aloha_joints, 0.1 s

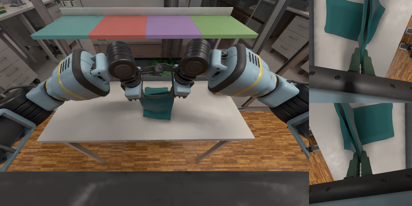R joints 99 29 -70 109 69 -93 -17, 507 -78 985, 27 15 -95, 96 0 28, 5. L joints 95 25 -66 110 65 -98 -15, 495 54 984, 27 -15 -95, -96 0 -28, 5. Torso joints 434. Base. Head 0 52. Camera 174 0 1338, 62 0 -78, 0 -100 0
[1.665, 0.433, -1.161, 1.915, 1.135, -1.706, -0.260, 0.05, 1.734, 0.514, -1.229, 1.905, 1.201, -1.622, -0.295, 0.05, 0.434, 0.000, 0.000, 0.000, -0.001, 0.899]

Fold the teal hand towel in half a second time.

[1.666, 0.433, -1.160, 1.913, 1.137, -1.707, -0.261, 0.00, 1.734, 0.514, -1.229, 1.904, 1.202, -1.623, -0.295, 0.03, 0.434, 0.000, 0.000, 0.000, -0.001, 0.898]
